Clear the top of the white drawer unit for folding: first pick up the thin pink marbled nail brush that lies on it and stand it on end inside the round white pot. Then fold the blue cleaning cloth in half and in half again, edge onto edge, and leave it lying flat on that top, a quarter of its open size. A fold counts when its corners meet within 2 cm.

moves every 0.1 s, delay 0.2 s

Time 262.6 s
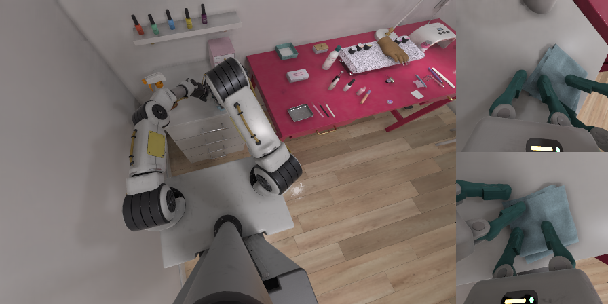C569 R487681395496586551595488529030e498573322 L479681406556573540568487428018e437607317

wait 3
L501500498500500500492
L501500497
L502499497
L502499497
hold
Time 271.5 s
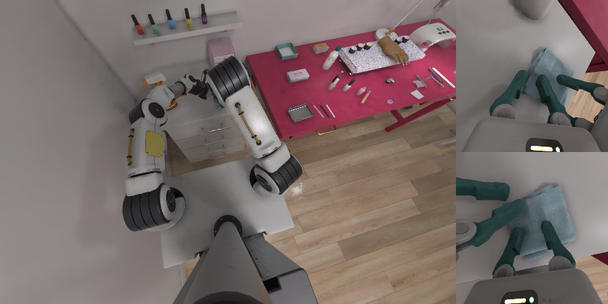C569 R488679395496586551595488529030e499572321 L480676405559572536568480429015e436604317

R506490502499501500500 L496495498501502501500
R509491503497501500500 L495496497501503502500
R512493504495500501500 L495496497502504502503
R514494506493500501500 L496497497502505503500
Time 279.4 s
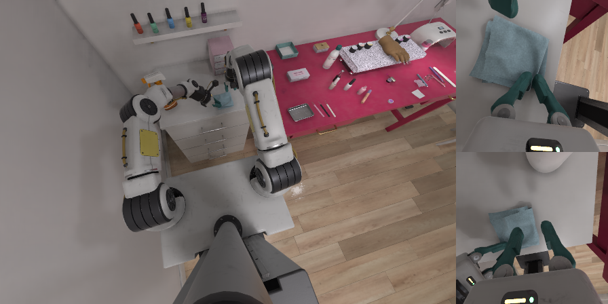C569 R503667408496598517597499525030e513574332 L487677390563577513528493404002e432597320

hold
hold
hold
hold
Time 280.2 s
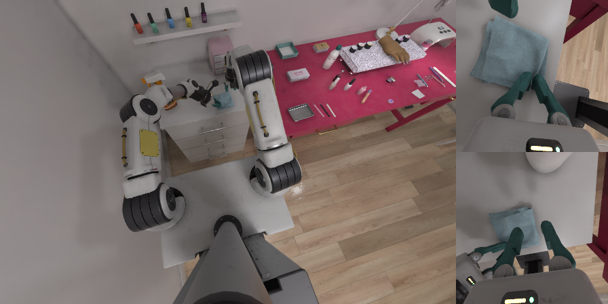C569 R503667408496598517597499525030e513574332 L487678390563577513528493404001e432597320

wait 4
L499498499
L499496499
L500494499
L500494498
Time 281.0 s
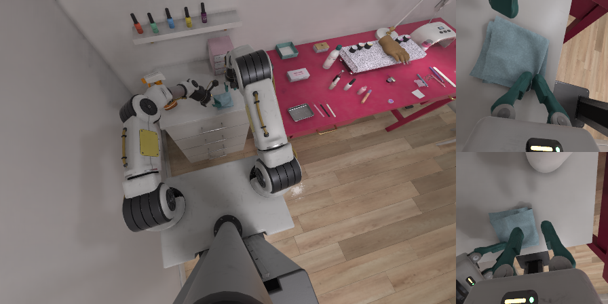C569 R503667408496598517597500525030e513574332 L487677390563577513528493404002e432597320

L500494498
L500494498
L501494497500499500500
L501494497
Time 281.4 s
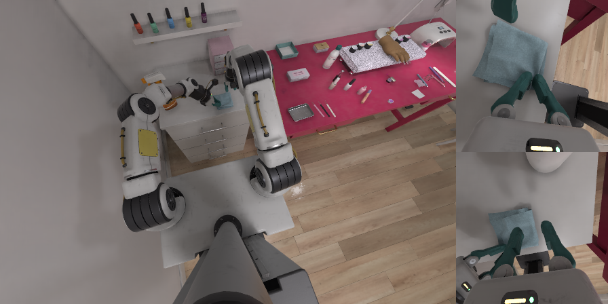C569 R503667408496598517597500525030e513574332 L487675390563577513528493404002e432596319

L501495497500498500500
L502497498
L501498498500499500500
hold
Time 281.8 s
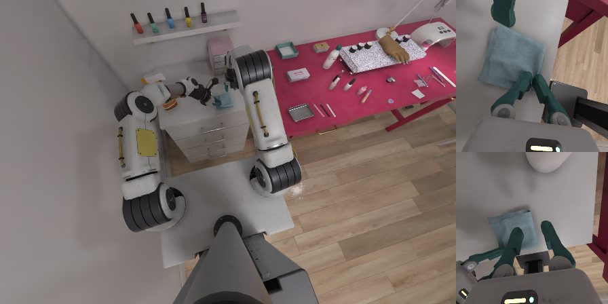C569 R503667408496598517597500525030e513574332 L488673389563577514530493405002e431593319

hold
hold
L500499499
hold
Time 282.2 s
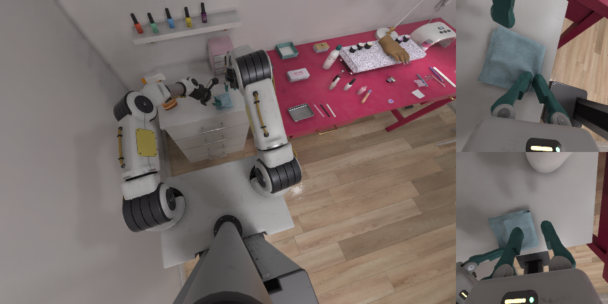C569 R503667408496598517597499525030e513574332 L488673389563577514530493405002e431593319

hold
hold
hold
hold
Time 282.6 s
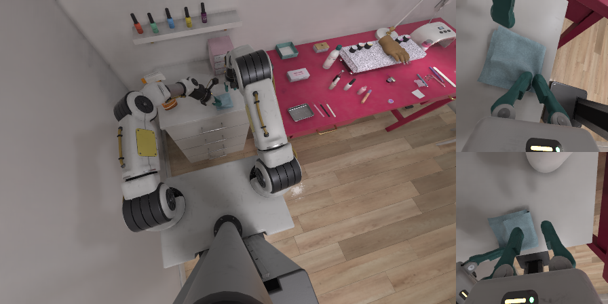C569 R503667408496598517597500525030e513574332 L488673389563577514530493405002e431593319

hold
hold
hold
hold
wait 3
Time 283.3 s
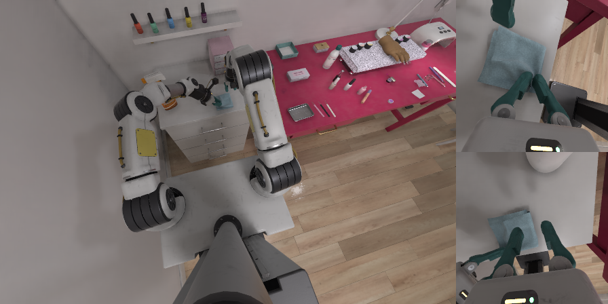C569 R503667408496598517597500525030e513574332 L488673389563577514530493405002e431593319

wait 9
L501499498500499500500
L502499498501498500500
L502500497501498500500
L502500497501498500500
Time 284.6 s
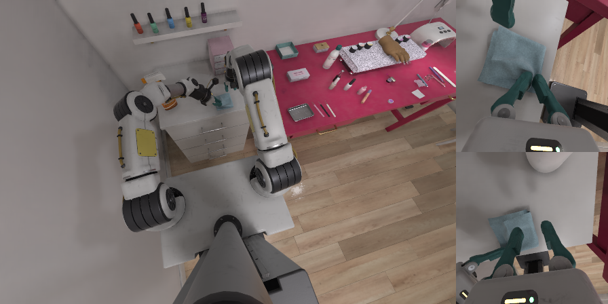C569 R503667408496598517597499525030e513574332 L488673389562577515531493405002e431593318

L501501497501498500500
L501501497501498501500
L501502497501498501500
L502502497501498501500
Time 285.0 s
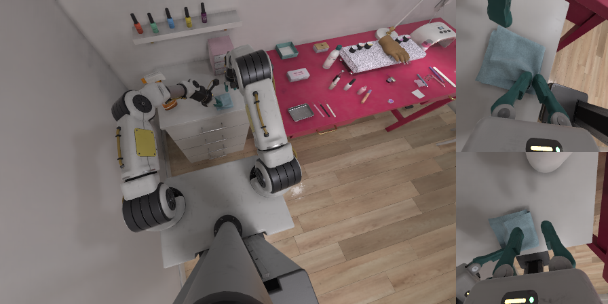C569 R503667408496598517597500525030e513574332 L489674388562576518534495406002e431592318

L501502498
L501502498501499500500
hold
hold
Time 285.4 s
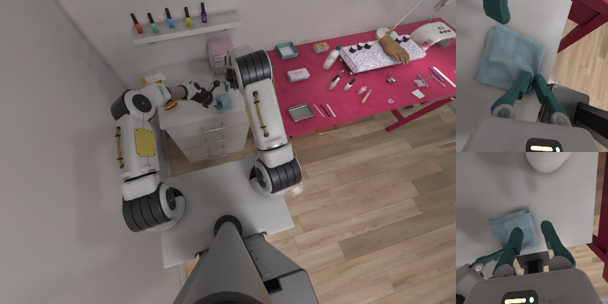C569 R503667408496598517597500525030e513574332 L489675388561577520536496407002e431591318

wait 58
L499499499500500500514
L499500501499500500507
L498500502498501499511
L498500502497501498500
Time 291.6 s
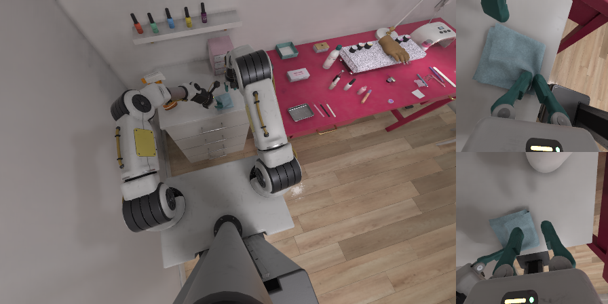C569 R503667408496598517597500525030e513574332 L489675387561577520536496407002e430591318

L498500503497501498500
L498501503497501499511
hold
L499500500
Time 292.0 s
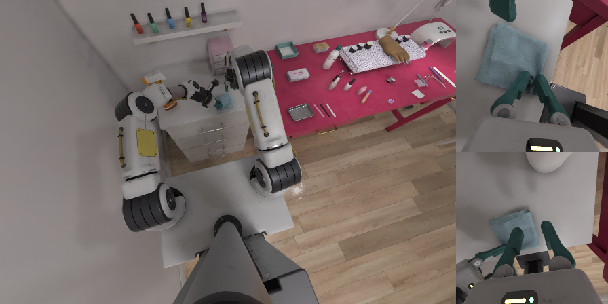C569 R503667408496598517597499525030e513574332 L489676389563576516535491407008e431594319

L499499499499500500500
hold
hold
hold
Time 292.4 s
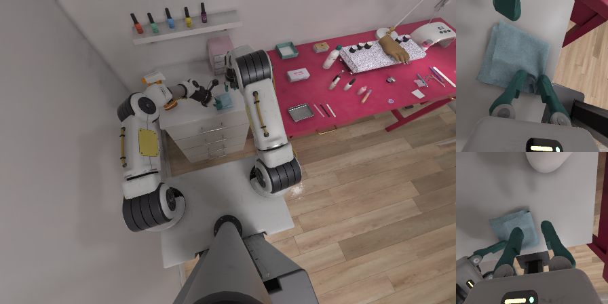C569 R503667408496598517597499525030e513574332 L488676389563577514534489407018e432595319

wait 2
L500499500499500499503
L500500501498500499507
L499501501498500499500
L499501501499500499510
hold
